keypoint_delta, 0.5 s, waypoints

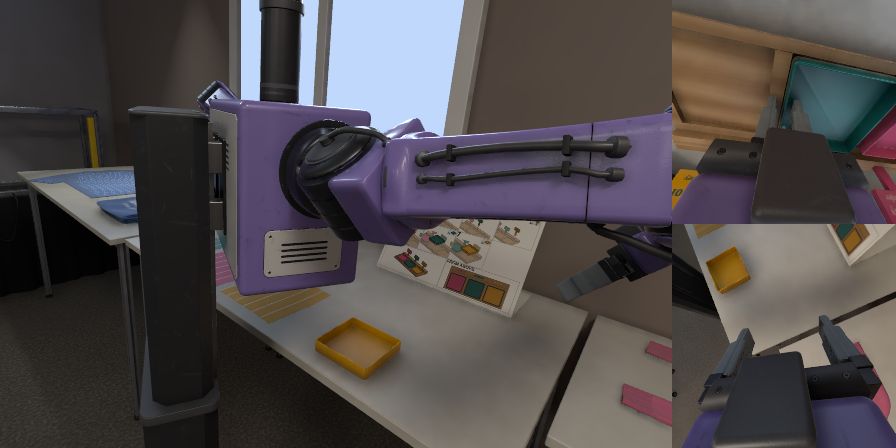R 406 227 527, -35 77 54, 84 0 55, 94. L -113 441 1215, 2 100 2, -75 0 66, 22. Base. Camera 473, 2 29 96, 100 -8 0

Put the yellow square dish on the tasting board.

R500500500 L502469500498499498498500498 B500500500
